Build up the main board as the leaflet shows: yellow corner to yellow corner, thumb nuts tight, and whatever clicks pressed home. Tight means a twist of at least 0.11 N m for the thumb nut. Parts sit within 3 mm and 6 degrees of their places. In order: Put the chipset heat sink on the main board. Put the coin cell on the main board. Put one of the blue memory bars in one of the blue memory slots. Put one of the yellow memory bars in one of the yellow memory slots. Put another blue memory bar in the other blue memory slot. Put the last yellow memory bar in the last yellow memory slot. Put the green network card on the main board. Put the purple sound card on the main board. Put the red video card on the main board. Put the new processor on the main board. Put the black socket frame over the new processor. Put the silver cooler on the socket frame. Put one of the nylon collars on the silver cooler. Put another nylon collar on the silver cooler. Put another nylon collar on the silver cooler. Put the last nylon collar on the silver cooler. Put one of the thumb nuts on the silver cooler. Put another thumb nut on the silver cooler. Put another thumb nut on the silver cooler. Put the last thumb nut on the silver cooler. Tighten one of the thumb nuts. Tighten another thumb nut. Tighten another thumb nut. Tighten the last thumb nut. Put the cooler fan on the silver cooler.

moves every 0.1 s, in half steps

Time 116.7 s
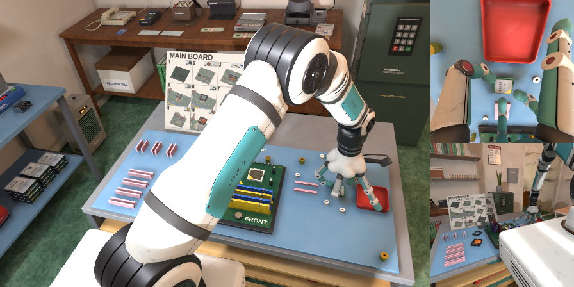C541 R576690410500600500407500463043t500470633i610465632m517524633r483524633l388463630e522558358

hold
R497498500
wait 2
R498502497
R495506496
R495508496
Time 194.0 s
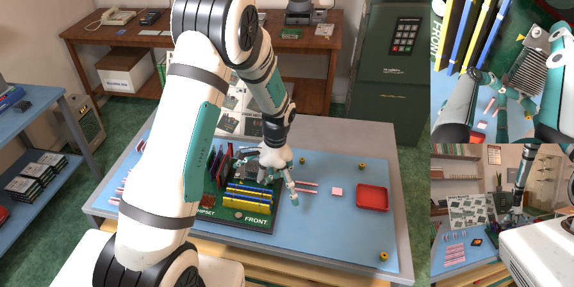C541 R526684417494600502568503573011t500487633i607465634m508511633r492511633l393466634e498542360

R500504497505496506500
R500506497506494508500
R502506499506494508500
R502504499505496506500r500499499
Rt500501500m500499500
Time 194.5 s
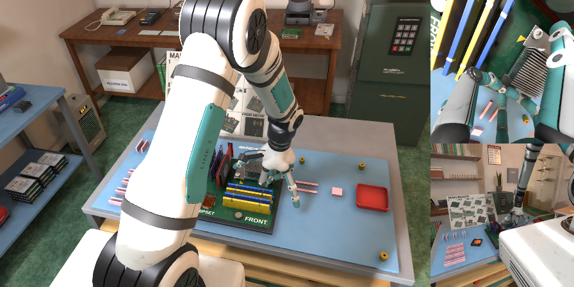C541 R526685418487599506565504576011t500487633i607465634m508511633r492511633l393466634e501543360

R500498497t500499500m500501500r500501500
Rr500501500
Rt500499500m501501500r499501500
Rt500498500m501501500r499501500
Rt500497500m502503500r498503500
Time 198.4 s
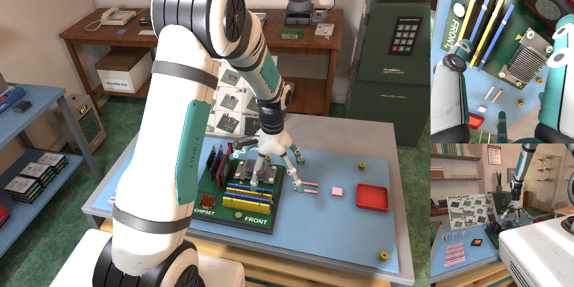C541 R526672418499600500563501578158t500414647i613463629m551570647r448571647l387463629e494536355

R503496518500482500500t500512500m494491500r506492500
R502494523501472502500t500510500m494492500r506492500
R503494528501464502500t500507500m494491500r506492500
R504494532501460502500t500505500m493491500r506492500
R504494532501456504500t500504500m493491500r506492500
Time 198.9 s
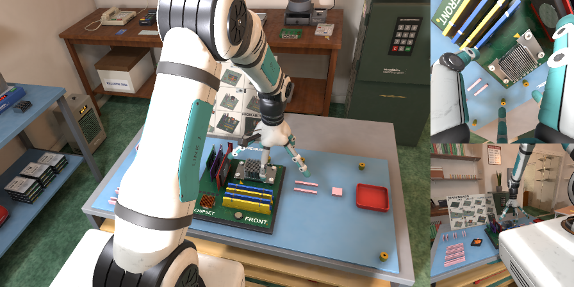C541 R527671426498600500535501593127t500428647i613463629m542557647r457559647l387463629e494539359

R502492530501452504500t500505500m493491500r506492500
R500492527501450504500t500506500m493491500r506492500
R500492527500450503500t500507500m493490500r506491500
R502496526500450503500t500508500m493490500r506491500
R503496525500450503500t500508500m493490500r507491500
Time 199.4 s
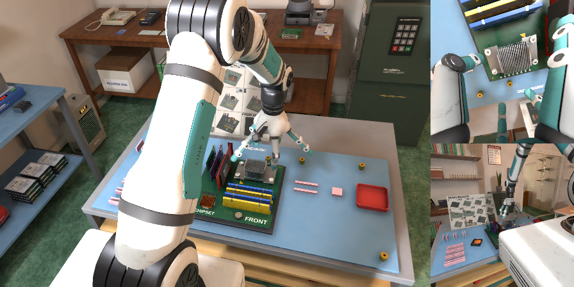C541 R527670434494600497488502599099t500437647i613463629m531543647r466546647l387463629e495544363

R502496523500452503500t500508500m493491500r507491500
R502498523500452503500t500508500m493490500r507491500
R502502523500450503500t500508500m493490500r507490500
R500504524500450503500t500509500m493490500r507490500
R500508524498450501500t500510500m493490500r507490500
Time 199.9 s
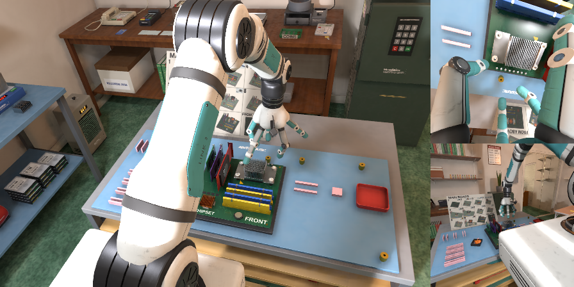C541 R527671441494600493444502583068t500450647i613463629m521529647r476533647l387463629e496549368

R500512524497450502500t500511500m493490500r507490500
R501516522497450502500t500512500m493490500r507490500
R500520517498452501500t500512500m496495500r507490500
R501522514498452501500t500512500m496495499r504495499
R501524512498454501500t500511500r504495499
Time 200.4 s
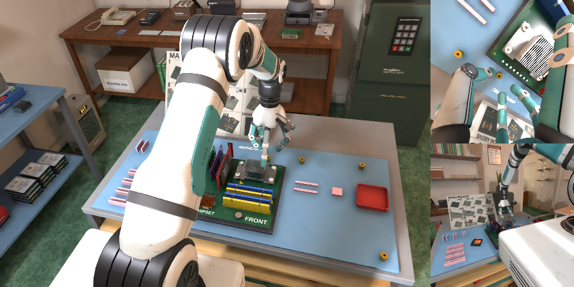C541 R527676447496599488412503548038t500468647i613463629m514519647r485520647l387463629e497557375

R503526508498458501500t500511500r503496500
R502528506498462501500t500502499m498498499r502497499
R501526504499466498500t500509496i497501503m494492496r507491496l504501503
R500524500499472498500t500502500i501500500m500499501r501499500l501500500
R500520500500480500500t500503499i500500501m499499499r502498499
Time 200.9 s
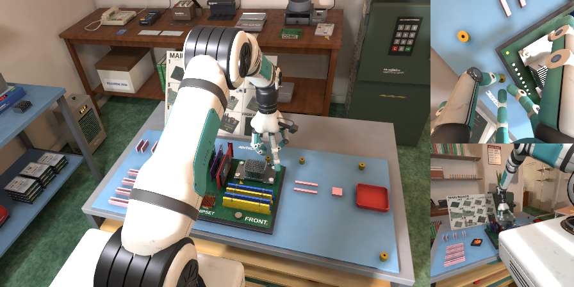C541 R528684449501599486402503518022t500478645i612463630m510514645r490514645l389464631e497563379

R500518500500488500500t500509496i498501502m496494496r505493496l502501502
R500510500500494500500t500500501i500500499m501502501r498502501l498500499
R500504497t500501500i500500499m500499500r500499500l499500500
Rt500505498i497501503m497496498r502497498l503501503
R500498497t500498502i502499499m502503502r498504502l499500499
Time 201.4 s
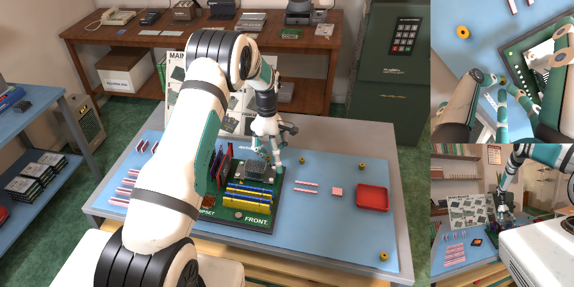C541 R528686449501599486401503514014t500484643i611464631m508511644r491511644l389464631e497565380

Rm503504502
hold
Rt500498501l499499499
R499504496r499501500
R499510496
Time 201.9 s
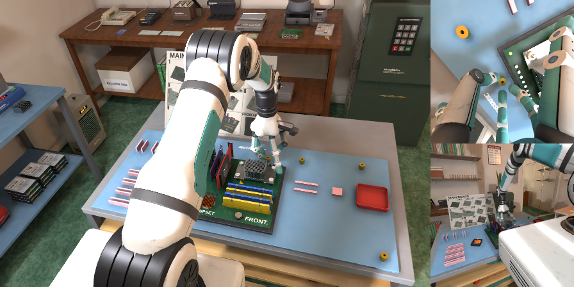C541 R527687449501599486401503514026t500479647i612464630m512517646r488517647l387463629e497565380

R499514496
R502512496
R501510494
R499508496
hold
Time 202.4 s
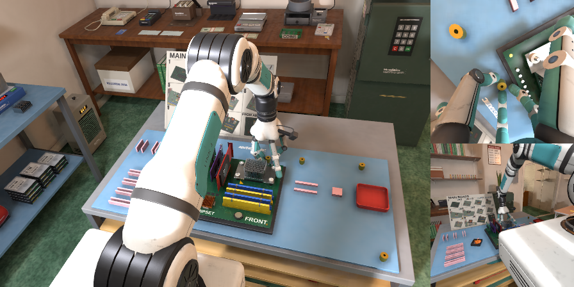C541 R527690448501599486401503514026t500479647i612464630m512516646r488517646l387463629e497567381

hold
Rt500502500m500500501r501499500
Rt500505500m498497500r503496500
Rt500505500
Rt500505500m497496500r503496500
Rt500505500m497496500r503496500
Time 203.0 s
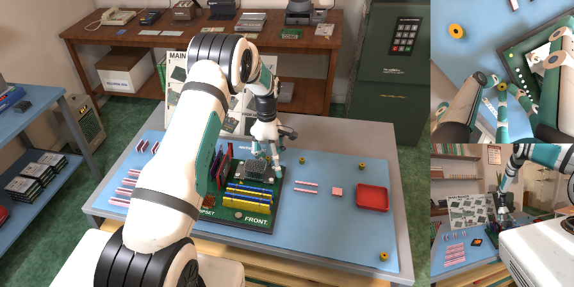C541 R527690448501599486401503514017t500484647i612464630m510513647r491514647l387463629e497567381

Rr503496500
Rt500500499m497496500r500499500
Rt500504498i501500499m499498499r502497498
Rt500506497i499501501m498498498r502496497l503501503
Ri497501502m499499498l504502504
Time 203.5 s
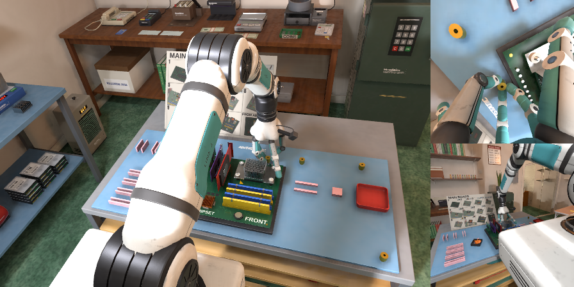C541 R527690448501599486401503514014t500485647i610464632m509512647r491513647l388464630e497567381

Rt500505498i497501502l505502504
Ri498500501l504501503
hold
Ri502499498l505501504
R503498498
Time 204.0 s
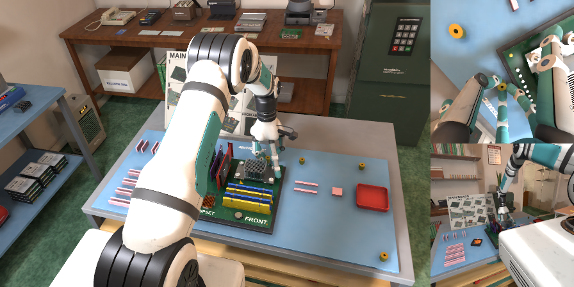C541 R527690448501599486401503514014t500485647i603466638m509512646r491513647l395465635e497567381

hold
hold
hold
R500482497l499500499
R499464498500502500500
R498448497500522500500
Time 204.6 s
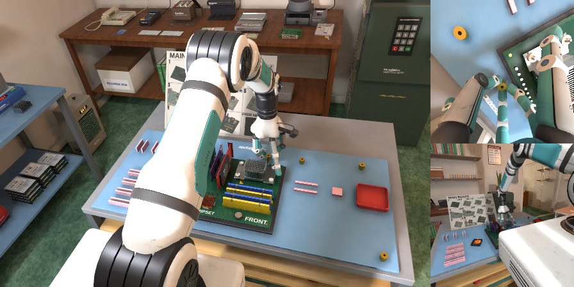C541 R528687448501599486401503514014t500485647i602466638m509512646r491513647l397466637e497565380

R496442495500544500500l501501501
R493442493500560500500
R487450489500568500500
R481458487500572500500
R475464486500572500500
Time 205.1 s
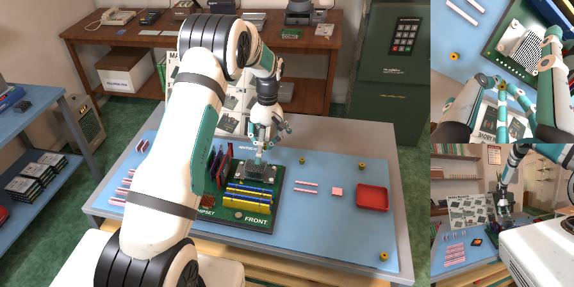C541 R524673446494599487424504565014t500485647i602466638m509512646r491513647l398467638e496556374

R471472484498572501500
R467482482500572503500
R462490478501572502500
R461496477500572500500
R458500476500570500500
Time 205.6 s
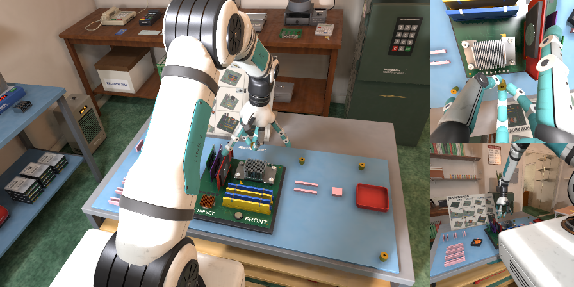C541 R514669442487599494482503598014t500485647i602466638m509512646r491513647l398467638e492547368

R458504476500566500500
R464514477500556500500
R471526481500544503500
R485530489500526503500
R495528496500510500500
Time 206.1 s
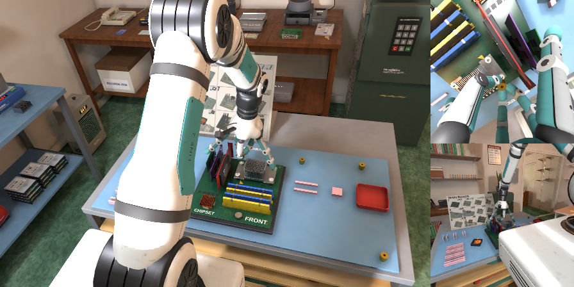C541 R505674437485599501529504596014t500485647i602466638m509512646r491513647l398467638e489544366

R502514499
R500502497
hold
hold
R500500500
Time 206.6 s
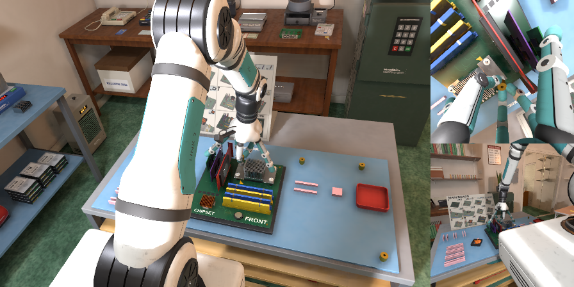C541 R505677438486599501529503596014t500485647i602466638m509512646r491513647l398467638e489545367

R500504500
R500504500
R500502500
R500502497
R500504497
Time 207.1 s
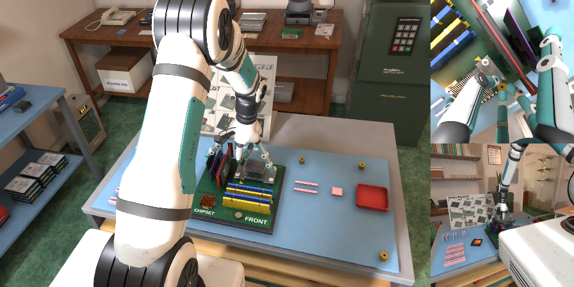C541 R505678438486599501529503596014t500486647i602466638m509512646r491513647l398467638e490545368

R500504497
R500504497t500503498i503499498r501497498
Rt500501500i501500499m500499500r500499500
R500500497t500499500i501500500m500501500r500501500
Rm501501500
Rt500499500r499501500
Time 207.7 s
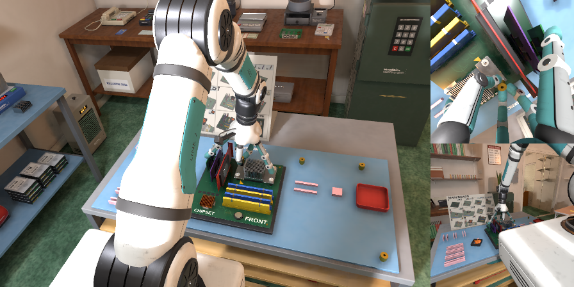C541 R505679438486599501529503596016t500485647i602467638m509513647r491514647l398467638e490546368

Rt500499500i500499500m501501500
Rt500498500i498500502m501502500r498501500
Ri498501502m501501500r499501500
Ri500501500
Ri506498495r500499500l495498496
Rt500500499i505498496l492497494
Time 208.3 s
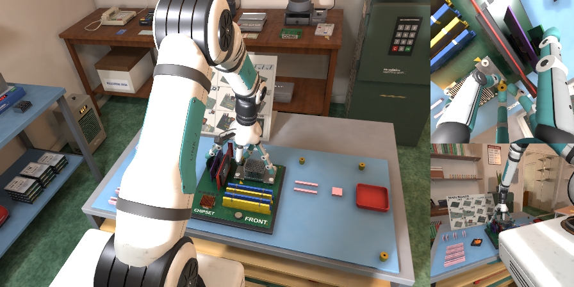C541 R505679438486599501529503596020t500482647i601467639m510514646r489515647l397467638e490546368

Ri505498496l491497493
Ri509497492l494498494
R502494499t500498500i507498494m501501500r500501499
R502478499t500496500i507498494m502503500r498503499l498499498
R506462498500504500500i507498494l498499498
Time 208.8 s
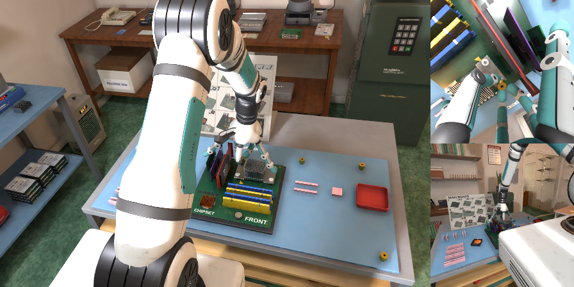C541 R505677438486599501529503596021t500481647i609464633m511515646r489515646l391465633e489545367

R523456498500522500500t500498500i504499496r498502500
R542458499499542498500l496499496
R551472502499558498500i502500498
R554488506499566498500i502499498l496499496
R552496504499568498500
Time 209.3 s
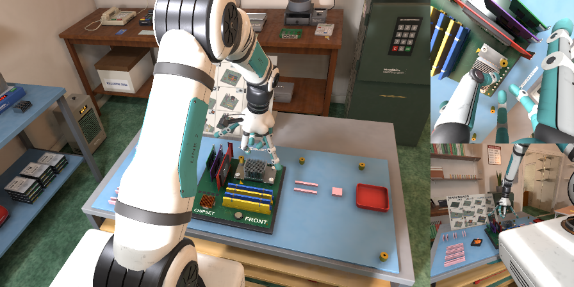C541 R516669439488599505566504575026t500479647i610464632m512517647r488517646l390464632e492542363

R548498502498568497500i504499496
R546498501498568497500i503499497l498499498
R543498501497568500500
R543498501497568500500
R543498501496568498500l496499496
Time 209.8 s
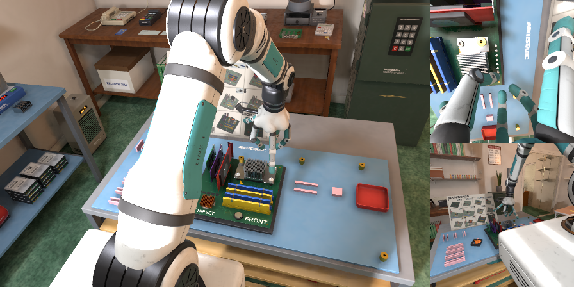C541 R528669440494599508598504520026t500479647i611464631m512517647r488517646l390464632e496544363

R541498505497568500500
R541500505497568500500
R542504504497570500500
R542506504497568500500
R543508501498568501500
